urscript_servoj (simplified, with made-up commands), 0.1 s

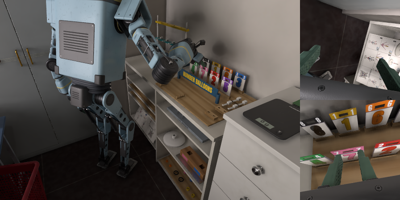R joints -34 44 44 134 30 -62 44, 307 -564 929, 60 -37 -71, -53 -85 -1, 30. L joints 1 26 -47 46 -137 -21 -115, 132 298 441, 55 -22 -80, 66 -48 58, 110. Torso joints 473. Base. Camera -882 -819 1435, 74 39 -55, 45 -89 -3
right: servoj([-0.5925, 0.7653, 0.7712, 2.3309, 0.5287, -1.0875, 0.7714])
right: rq_move(186)
left: servoj([0.0099, 0.4496, -0.8288, 0.8103, -2.3919, -0.3720, -2.0056])
left: rq_move(0)
set_torso([0.473])
set_base([0.000, 0.000, 0.0000])

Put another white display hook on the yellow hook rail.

right: servoj([-0.7208, 0.6723, 0.9094, 2.2981, 0.6352, -0.9753, 0.6375])
set_base([0.000, 0.000, 0.0001])
